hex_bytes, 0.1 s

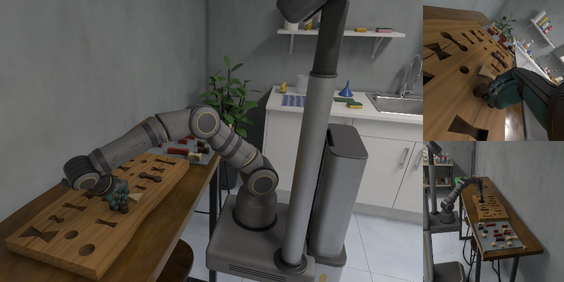R -269 523 659, -5 100 8, 42 -5 91, 5, tips 13 30 104, 20 47 105, 6 47 105. Base. Camera 580, 0 43 90, 100 -1 0

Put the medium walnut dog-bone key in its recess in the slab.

80E80580E7FF7937FAFFF800800800800800800800800800800800800
